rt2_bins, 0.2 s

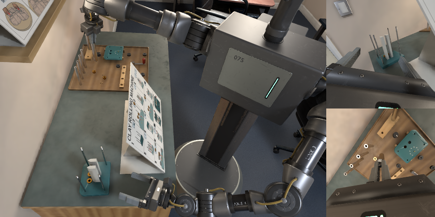R 120 -830 198, 0 -19 -98, -100 1 0, 7. L 600 -183 121, 29 -96 0, -83 -25 -50, 110. Base. Camera 808 41 920, -56 -31 -77, -56 83 7

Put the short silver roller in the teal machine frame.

0 146 150 127 127 128 135 254 128 128 128 128 128 128 0 128 128 128
